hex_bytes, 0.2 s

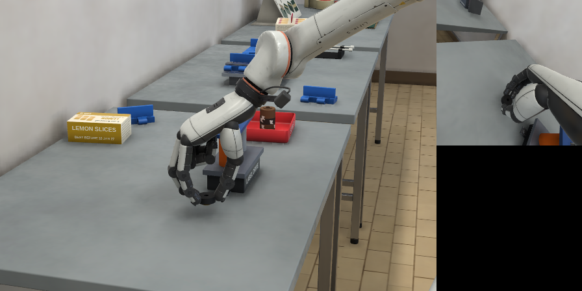R -19 507 1278, -1 100 0, -100 -1 -10, 25, tips 22 46 176, 33 91 178, 8 92 177, -14 57 88, -30 57 79. Base. Camera 1404, 0 31 95, 100 0 0

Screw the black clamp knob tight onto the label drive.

7AC7E15E37F87FC740EDA80080080080080080080080080080180D7E27FC8087EA800800800
